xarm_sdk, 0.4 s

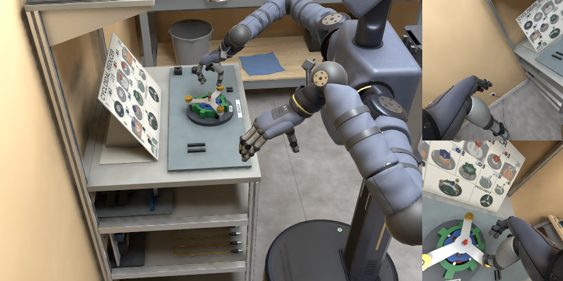R 464 -333 113, -1 0 -100, 90 -43 -1, 44, tips 15 18 125, 24 77 125, 6 76 126, -10 40 66, -21 40 60. L 340 301 335, 0 0 -100, -100 0 0, 96, tips 15 12 123, 21 -106 124, 4 -106 125, -13 -107 122, -28 -104 102. Base. Camera 481 1111 1053, -1 -76 -65, -100 3 -2
right.set_servo_cartesian([464.5, -333.2, 112.8, -179.6, 0.2, 64.3])
right.set_gripper_position(387)
right.move_thumb(14.6, 17.7, 124.7)
right.move_index(23.8, 76.6, 125.4)
right.move_middle(5.9, 76.2, 125.5)
right.move_ring(-9.6, 40.1, 65.7)
right.move_little(-21.1, 39.6, 59.5)
left.set_servo_cartesian([339.7, 300.7, 335.4, 180.0, 0.0, -90.0])
left.set_gripper_position(850)
left.move_thumb(15.1, 12.0, 123.1)
left.move_index(21.1, -105.7, 124.2)
left.move_middle(4.0, -106.2, 125.3)
left.move_ring(-12.5, -106.9, 121.6)
left.move_little(-28.1, -104.4, 102.2)
base.move(0.0, 0.0, 0.0)

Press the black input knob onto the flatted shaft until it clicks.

right.set_servo_cartesian([489.5, -428.0, 102.0, -180.2, 0.2, 63.0])
right.set_gripper_position(388)
right.move_thumb(14.8, 17.5, 124.7)
right.move_index(23.7, 75.8, 126.0)
right.move_ring(-9.7, 40.0, 65.7)
right.move_little(-20.8, 39.6, 59.6)
left.set_servo_cartesian([339.8, 300.8, 335.4, 180.0, 0.0, -90.0])
